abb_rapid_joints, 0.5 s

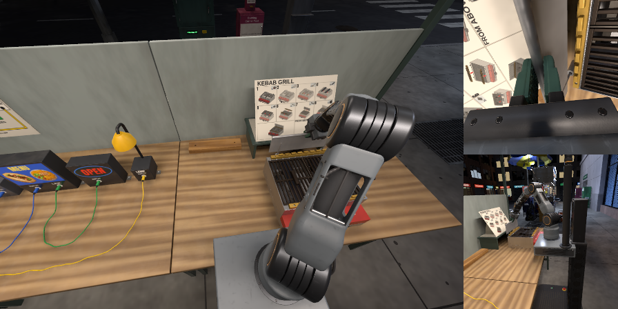R joints 35 28 97 27 35 -145, 534 -273 267, 45 0 -89, -89 0 -45, 12. Torso joints 579. Base. Head -8 50. Camera 17 155 802, 64 -9 -77, -14 -99 0
MoveAbsJ [35.1,28.3,97.3,26.9,34.7,-144.6], vmax, fine, tool0;
g_MoveTo 11.6;
Set_torso [578.9];
Set_base [0.0,0.0,0.0];
Set_head [-8.2,50.0];

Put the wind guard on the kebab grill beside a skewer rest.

MoveAbsJ [35.1,28.7,97.9,27.8,33.8,-145.6], vmax, fine, tool0;
g_MoveTo 0.5;
Set_base [0.1,0.0,0.0];
